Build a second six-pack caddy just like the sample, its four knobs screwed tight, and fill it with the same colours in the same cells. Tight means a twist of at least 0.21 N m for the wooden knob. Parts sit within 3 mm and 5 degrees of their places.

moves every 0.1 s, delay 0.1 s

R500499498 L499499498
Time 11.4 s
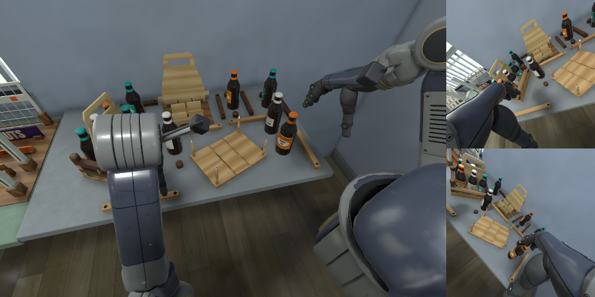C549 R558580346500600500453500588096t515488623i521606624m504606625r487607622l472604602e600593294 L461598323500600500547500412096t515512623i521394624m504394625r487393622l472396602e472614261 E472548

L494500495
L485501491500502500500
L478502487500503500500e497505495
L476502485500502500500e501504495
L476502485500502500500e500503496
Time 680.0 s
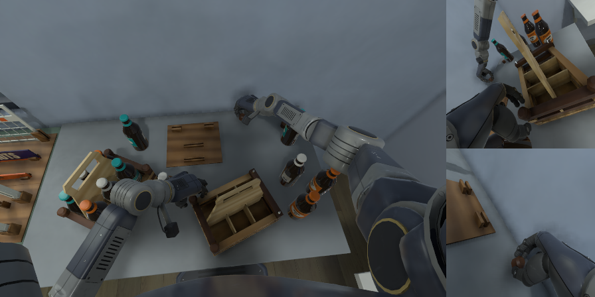C560 R520682395491599512440486579020t515528624i524561626m506565625r490540560l479540554e572600307 L476665301500600500420500439043t515482625i524424626m506424625r490460566l478461559e420622218 E494560

R502480488500495500500t500509497i499496498m500495498l500500498
R502483486500490500500t500510497r500501498l500501498
R502485484499488500500
R501486483499487500500t501508498i499497499l500501499
R501485483500487500500t501506499m501496499r499501499l500501499
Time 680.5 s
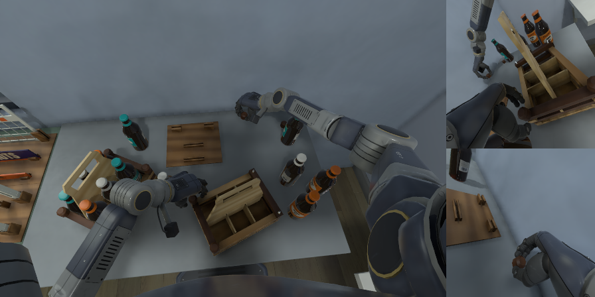C560 R520674388490599510429486569019t515529624i524561625m506565625r490541557l479541552e580597305 L476665301500600500420500439043t515482625i524424626m506424625r490460566l478461559e420623218 E494560

R501486482500486500500t501508499
R501485480500485500500t500507499m500497499r499502499
R501484479500485501500t500508498m500496498
R502484480499485501500t500507498e510494497
R502484480499484500500t501508498
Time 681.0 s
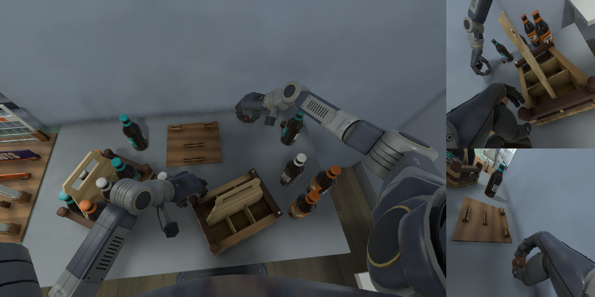C560 R521665377487599506412485545019t515529624i523561625m506565625r490543556l478542551e589596300 L476665301500600500420500439043t515482625i524424626m506424625r490460566l478461559e420623218 E494560

R502484480500483500500t501509497
R501485479500483500500t501510497i499496499
R501488479499483500500m500495498
R501491479499482500500t501509498
R501494479500482500500
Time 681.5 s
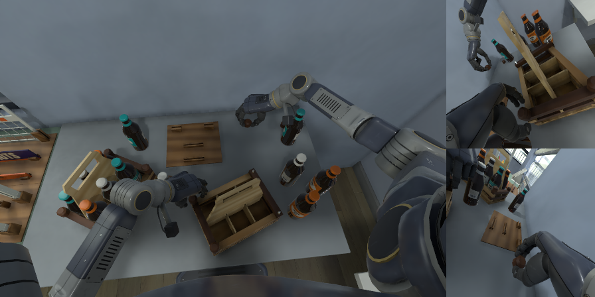C560 R522658366486599502402486514019t515530624i523561625m507565625r490543556l478542551e592595299 L476665301500600500420500439043t515482625i524424626m506424625r490460566l478461559e420623218 E494560

R502495479500482500500e500495504
R502496479499482500500t501507498i500497499m499496499e500494505
R502496479499482500500e498495505
R502496479499482500500t500506499i500498500e498496504
R502496479500482500500i499497500e498496504
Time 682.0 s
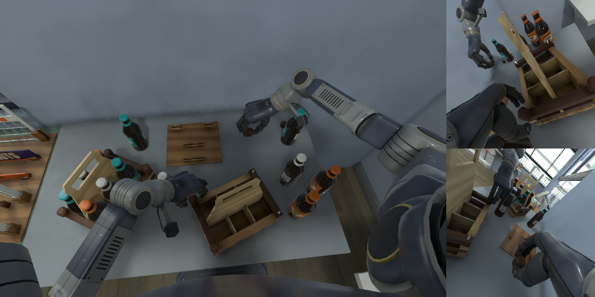C560 R523656355486599497403485480019t515529624i524561625m506565625r490543556l478542551e592592301 L476665301500600500420500439043t515482625i524424626m506424625r490460566l478461559e420623218 E494560

R502496479500482500500m500497499
R502496480500483500500
R502497480499483500500
R502497481499484499500
R502497482500484499500
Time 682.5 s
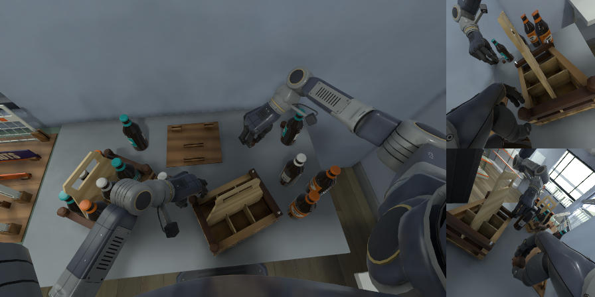C560 R524654344488599492415486450019t515529624i523561626m506565625r490543556l478542551e591591302 L476665301500600500420500439043t515482625i524424626m506424625r490460566l478461559e420623218 E494560

R502497482500485500500e498494506
R501497483499485500500
R501498484500486500500
R501502484500487500500
R500505485500487500500
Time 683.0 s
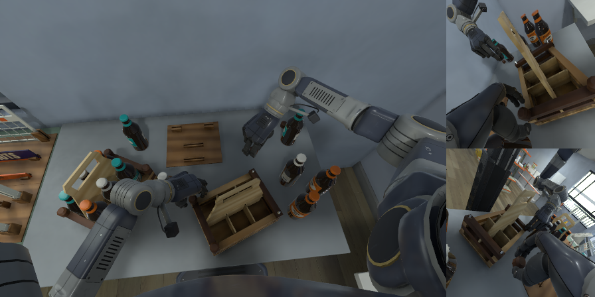C560 R526654335490599489432486429019t515529624i523561626m506565625r490543556l478542551e590589304 L476665301500600500420500439043t515482625i524424626m506424625r490460566l478461559e420623218 E494560

R499506486500487500500
R500507487499488500500
R500508488499488500500
R499509488500489500500
R499508488500489500500e494499505
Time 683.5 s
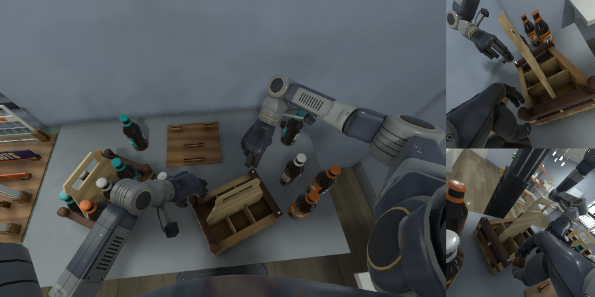C560 R525658329493599487448485416019t515529624i523561626m506565625r490543556l478542551e587591306 L476665301500600500420500439043t515482625i524424626m506424625r490460566l478461559e420623218 E494560

R500508488500489500500
R500505492500493499500
hold
hold
hold
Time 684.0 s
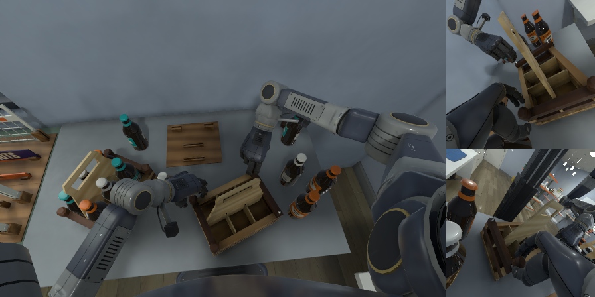C560 R525661326495599486459485410019t515529624i523561626m506565625r490543556l478542551e585590307 L476665301500600500420500439043t515482625i524424626m506424625r490460566l478461559e420623218 E494560

hold
hold
R500500499
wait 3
R500500498
R501501497
R501502497
R500502498
R500501499
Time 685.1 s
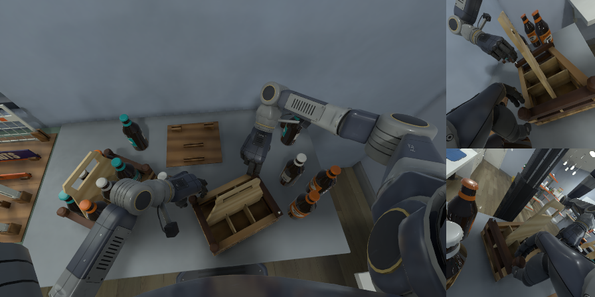C560 R526661325495599486459485410019t515529624i523561626m506565625r490543556l478542551e585591307 L476665301500600500420500439043t515482625i524424626m506424625r490460566l478461559e420623218 E494560

R500501499
R500502499
R500502499
R500501499
R500501499
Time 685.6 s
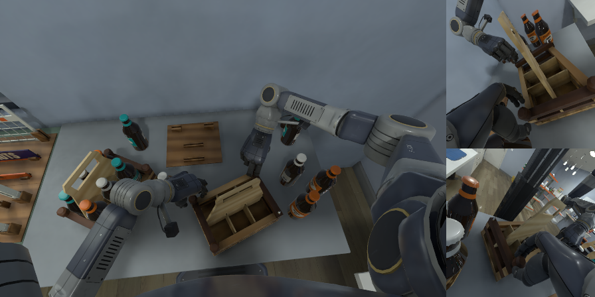C560 R526662325495599486459485410019t515529624i523561626m506565625r490543556l478542551e585591307 L476665301500600500420500439043t515482625i524424626m506424625r490460566l478461559e420623218 E494560

R500502499
R500499499t500507498i500497498m501497499
Rt500508498i500496498
hold
hold
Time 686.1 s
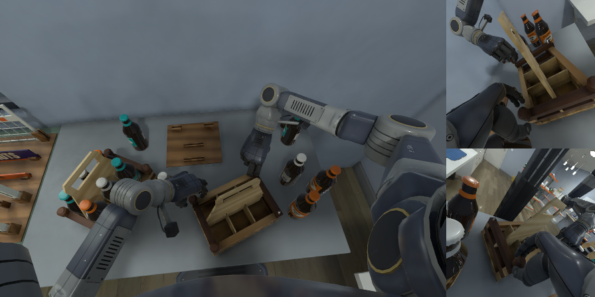C560 R526662325495599486459485410019t515529624i524561625m507565625r490543556l478542551e585591307 L476665301500600500420500439043t515482625i524424626m506424625r490460566l478461559e420623218 E494560

hold
hold
Rt500506498i499498499 Lt500496500i500505500m500503500
Lt500495500i500507500m500505500
Ri499498500 Lt500495500i500507500m500505500
Lt500495500i500507500m500505500
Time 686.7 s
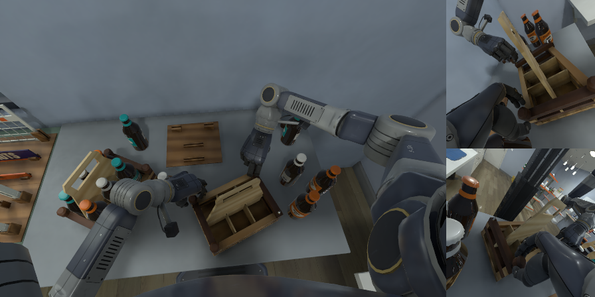C560 R526662325495599486459485410019t514529624i523561625m507565625r490543556l478542551e585591307 L476665301500600500420500439033t515477625i524431626m506429625r490460566l478461559e420623218 E494560

Lt500496500i500507500m500505500
Lt500496500i500507499m500505500
Lt500495500i500507499m500505500
Lt500499500i500502499m500505500
Lm500505500
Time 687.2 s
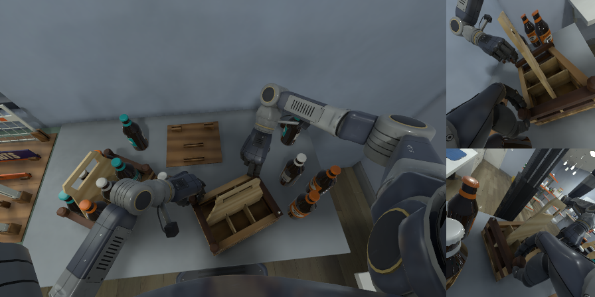C560 R526662325495599486459485410019t514529624i523561625m507565625r490543556l478542551e585591307 L476665301500600500420500439023t515474625i525437626m506436626r490460566l478461559e420623218 E494560

R500500499 Lt500496499i499503499m500501499
Lt501488497i498507498m500503498r500500498l501500499
Lt501484496i498509498m500505497r500500497l501499497
Rt501506499 Lt501486496m500505498
Lt501487497r500500497l501500497
Lr500500497l500500498
Ll500500498
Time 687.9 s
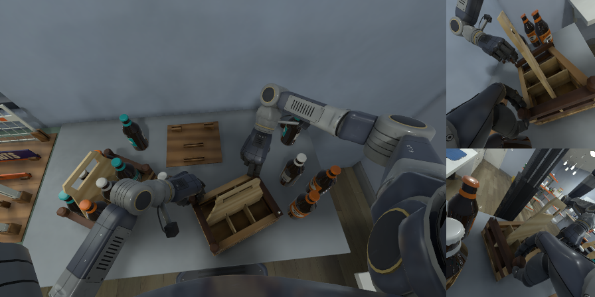C560 R526663325495599486459485410019t515529624i523561625m507565625r490543556l478542551e585591307 L476665301500600500420500439021t515472624i524437626m506437625r490460563l479460556e420623218 E494560

L500498499r500500497l500500498
hold
Lr500499497l500499498
hold
hold
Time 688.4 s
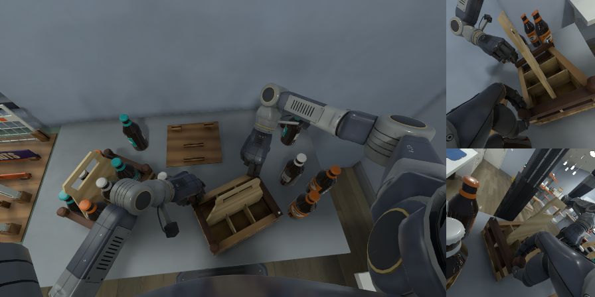C560 R526663325495599486459485410019t515529624i523561625m507565625r490543556l478542551e585591307 L476665301500600500420500439021t515472624i524437626m506437625r490459558l479460553e420623218 E494560

Rt502509498i499496499m499496499 Lr499499498l500499499
R500500499
R500501499t501510498i499495499m500494499
hold
R500501499
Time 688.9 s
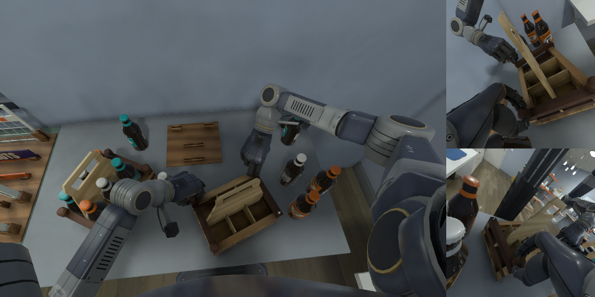C560 R526663325495599486459485410018t515529624i523561626m506565625r490543556l478542551e585592307 L476665301500600500420500439021t515472624i524437626m506437625r490458556l478459551e420623218 E494560

R500501499
R500501499
R500501499
R500501498
R500501498
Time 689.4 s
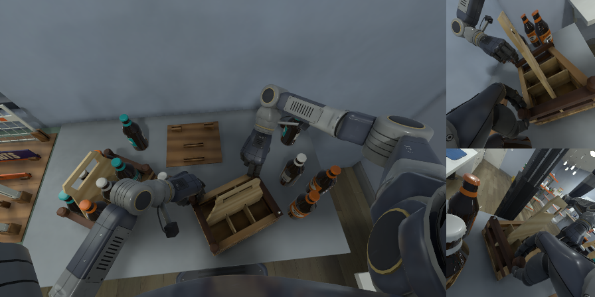C560 R526664325495599486459485410018t515529624i523561626m507565626r490543556l478542551e584592306 L476665301500600500420500439021t515472624i524437626m506437625r490458556l478459551e420623218 E494560

R500501499 Lt502487497r500499499
R500501499
R500501499
R500501499
R500501499
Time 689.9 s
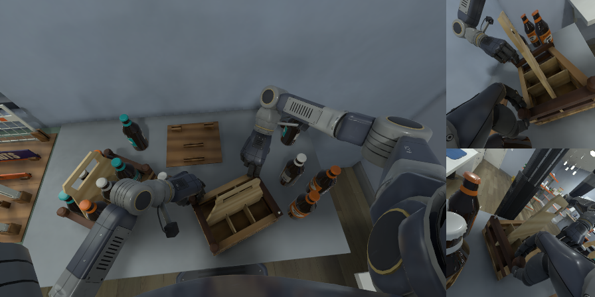C560 R526665325495599486459485410019t515529624i523561626m507565626r490543556l478542551e584592306 L476665301500600500420500439021t515472625i524437626m506437625r490457556l478458551e420623218 E494560

R500501499t500510497i500495498m499494497
R500502498
Rt500510497
Rt500512497i499494498m500493497
R500500499t501513496m500492497
R500499498t501514496i499493498
hold
R500498498t500509498i499496499m500494498
R499497498
Rt500510497m500493497
R499499498t501512497i499495498
R499500498t501514496i499494498m500492497
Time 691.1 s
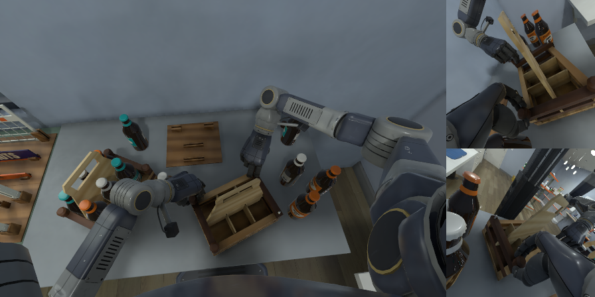C560 R526665325495599486459486410018t515529624i524560625m506565626r490543556l478542551e584593306 L476665301500600500420500439021t515473625i524437626m506437625r490457556l478458551e420622218 E494560

R499501499
R500502499
R500502499
R500503499
hold
R500501499
R500500500
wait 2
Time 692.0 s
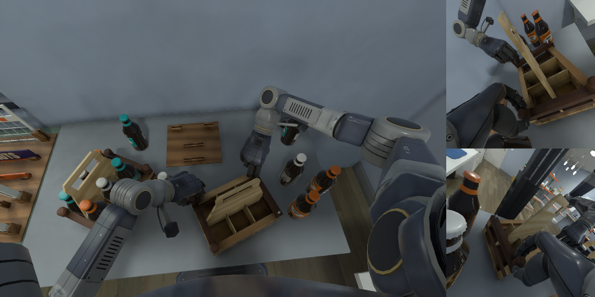C560 R526665325495599486459485410018t515530624i524560625m507565626r490543556l478542551e584593307 L476665301500600500420500439021t515473625i524437626m506437625r490457556l478458551e420623218 E494560

R500501499m499491496
hold
R500502499
R500502500
R501500500
hold
hold
R500501499
hold
R500502499
R501501499
R501500499
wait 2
R501501499
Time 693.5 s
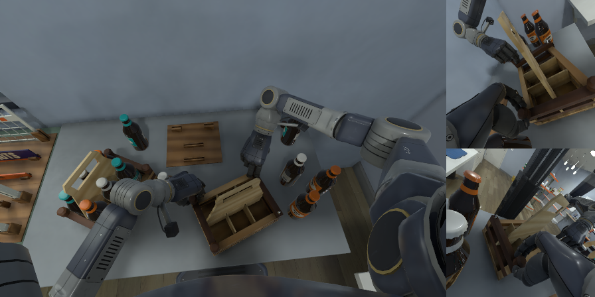C560 R526665325495599486459485410017t515530624i524560625m506565625r490543556l478542551e584593306 L476665301500600500420500439021t515472625i524437626m506437625r490457556l478458551e421623218 E494560

hold
R501502499
R501501498
R501500498
hold
hold
R501501499
hold
R501502498
R501501497
R500500498
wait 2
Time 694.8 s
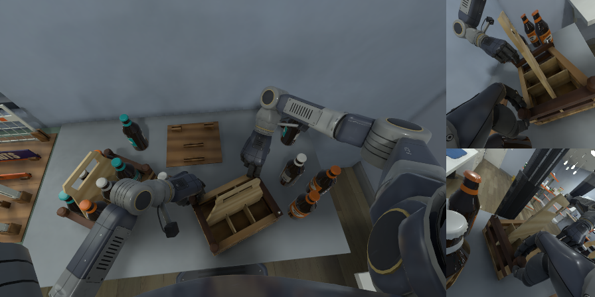C560 R526665325495599486459486410017t515530624i524560625m506565625r490543556l478542551e584593306 L476665301500600500420500439021t515472625i524437626m506437625r490457556l478458551e420623218 E494560

hold
R500501499
R500502498i498493498
R499501497
R499499498
R499500499500500501500
hold
R499501499t500511497i499494498
R500502499t500513497
Ri499493498
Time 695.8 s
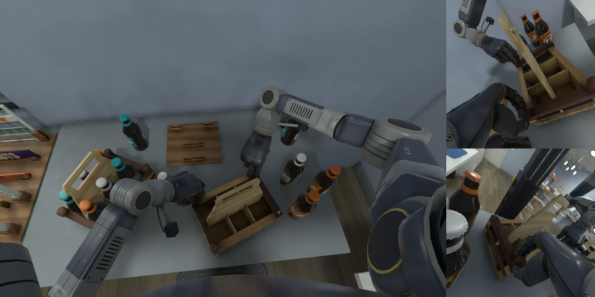C560 R526665325495599486459485410018t515530624i523560625m506565625r490543556l478542551e584593306 L476665301500600500420500439021t515473625i524437626m506437625r490457556l478458551e420623218 E494560

R498500499
R499500500
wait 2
R500501499
hold
R500500499
R499499500
R498499501
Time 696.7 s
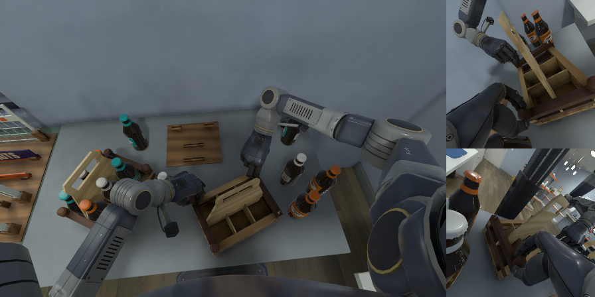C560 R526665325495599486459485410018t515530624i523560625m506565625r490543556l478542551e584593306 L476665301500600500420500439021t515473625i524437626m506437625r490457556l478458551e421623218 E494560

R498498501
R499497500t500508498i499496498m501493497
R501498499t500509498i499495498m501492497
R501499498t500511497
R501500498t501513496i499494498m499491496 L500499498
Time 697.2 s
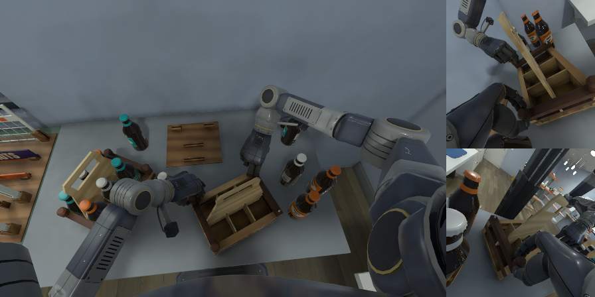C560 R526665326495599486459485410018t514530624i523560625m507565625r490543556l478542551e584593306 L476665301500600500420500439021t515473625i524437626m506437625r490457556l478458551e420623218 E494560

R501501498t500509498i499496499m499493497
R500502498
R500502499t501508498
R500502499t501510497i499495498m500492496
Rt501512497i499494498m500491496
R502500499t501514496
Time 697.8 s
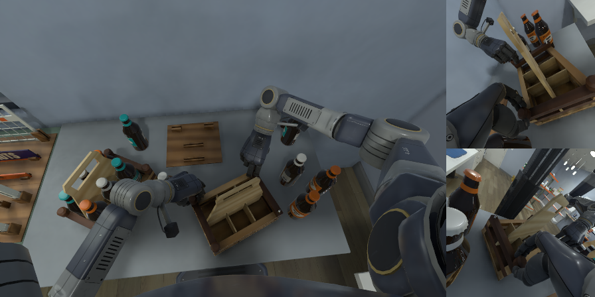C560 R526665326494599486459485410018t514530624i523560625m506565625r490543556l478542551e584594306 L476665301500600500420500439021t515472625i524437626m506437625r490457556l478458551e420622218 E494560

R501500499
hold
Ri499494498
R501501499
R500502499
R501501499
R502500499
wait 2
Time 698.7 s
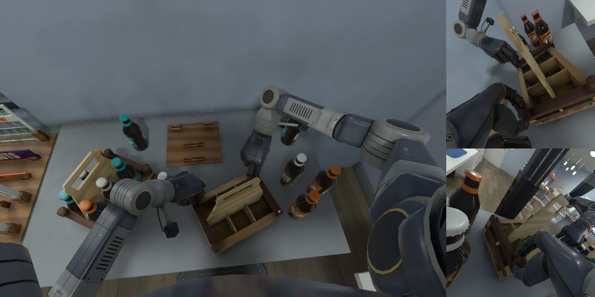C560 R526665326494599486459485410018t514530624i523560625m506565625r490543556l478542551e584594306 L476665301500600500420500439021t515472625i524437626m506437625r490457556l478458551e420622218 E494560

R501501498t502513497m500490496
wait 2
R502501498
R502500498
Lt501487497i499509497m499505498
R501500499 Lt501485496i499510497m499506498
R500501499 Lt501487497i499509497
Lt501488497m500505498
R501501499
R502500497
R503500496
